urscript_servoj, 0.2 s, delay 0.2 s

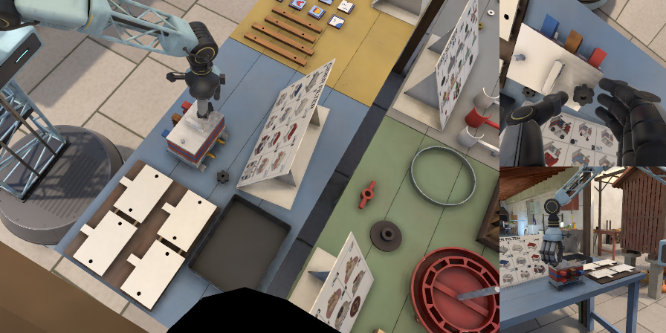R joints -2 49 35 96 -36 47 -60, 697 313 151, 0 0 -100, -40 92 0, 52, tips 0 -39 176, 30 36 178, 0 37 178, -30 36 178. Torso joints 580. Base. Camera 1105 -264 1222, -16 38 -91, 89 45 3
servoj([-0.0328, 0.8511, 0.6152, 1.6700, -0.6319, 0.8263, -1.0531])
rq_move(167)
set_thumb([0.000, -0.039, 0.176])
set_index([0.030, 0.036, 0.178])
set_middle([0.000, 0.037, 0.178])
set_ring([-0.030, 0.036, 0.178])
set_torso([0.580])
set_base([0.000, 0.000, 0.0000])

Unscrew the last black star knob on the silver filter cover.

servoj([-0.1632, 0.7952, 0.4210, 1.6742, -0.4365, 0.7651, -0.3836])
set_thumb([0.000, -0.038, 0.176])
set_base([0.000, 0.000, -0.0001])
